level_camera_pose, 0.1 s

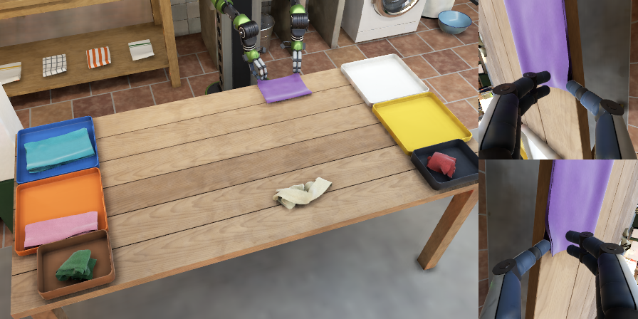R 101 1355 1766, 42 73 -54, 44 -68 -58, 22, tips 0 -20 145, 12 19 146, -12 19 146. L 278 1354 1823, -3 73 -68, 3 68 73, 22, tips 0 20 146, 12 -19 147, -12 -19 147. Base. Camera 1393, 0 74 67, 100 0 0
R525839692542573446544432442022t500500500i500500500m500500500 L569838706497573432503568573022t500500500i500500500m500500500 B500500500

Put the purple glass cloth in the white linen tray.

R522837698543571444543430444022t500499500 L568837713497571430503570571022i500501500
